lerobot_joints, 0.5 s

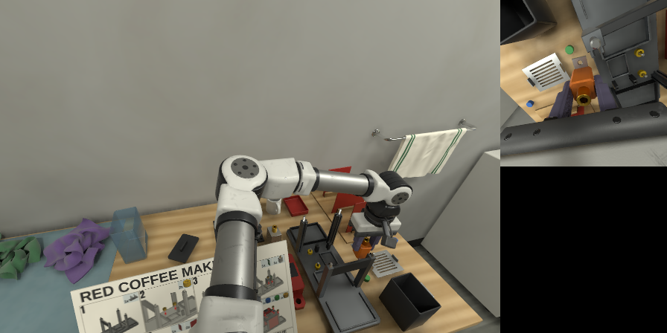R joints 8 100 101 93 81 78 -89, 573 -438 118, 1 -1 -100, 17 98 -1, 34. Torso joints 671. Base. Camera 256 -21 680, 80 -19 -57, -23 -97 0
{"j1.pos": 7.6, "j2.pos": 100.1, "j3.pos": 101.2, "j4.pos": 93.0, "j5.pos": 81.2, "j6.pos": 78.2, "j7.pos": -88.8, "grip.pos": 30, "t1.pos": 670.5, "forward.pos": 0.0, "left.pos": 0.0, "turn_left.pos": 0.0}

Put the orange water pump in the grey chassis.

{"j1.pos": -8.6, "j2.pos": 102.2, "j3.pos": 101.6, "j4.pos": 104.3, "j5.pos": 81.6, "j6.pos": 76.1, "j7.pos": -92.5, "grip.pos": 22, "t1.pos": 670.6, "forward.pos": 0.0, "left.pos": 0.0, "turn_left.pos": 0.0}
